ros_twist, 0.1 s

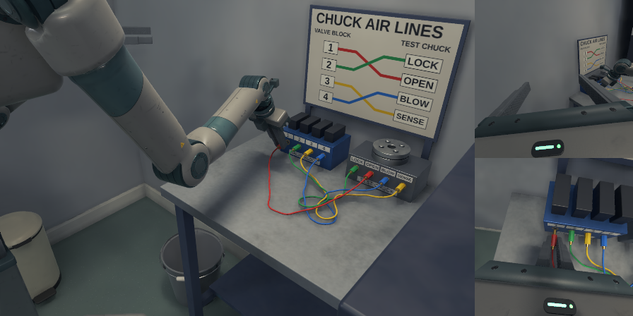R 735 -142 57, 51 0 -86, 1 -100 0, 14. L 589 322 365, 84 -54 -7, -54 -84 -2, 128. Base. Camera -135 -795 629, 62 61 -50, 69 -72 -2

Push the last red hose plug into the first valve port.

right_twist: {linear: {x: 0.020, y: 0.003, z: 0.002}, angular: {x: 0.00, y: 0.00, z: 0.00}}
right_gripper: {position: 0.000}
left_twist: {linear: {x: 0.000, y: 0.000, z: 0.000}, angular: {x: 0.00, y: 0.00, z: 0.00}}
left_gripper: {position: 0.128}
cmd_vel: {linear: {x: 0.000, y: 0.000}, angular: {z: 0.00}}
